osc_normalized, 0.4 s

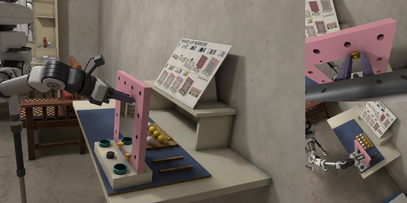R 813 -394 274, 84 43 -34, 45 -89 0, 21. Base. Camera 909 -1170 501, -2 96 -28, 100 4 7

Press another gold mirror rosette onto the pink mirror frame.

[-0.011, -0.007, -0.004, 0.000, 0.000, 0.000, 0.34, 0.000, 0.000, 0.000]
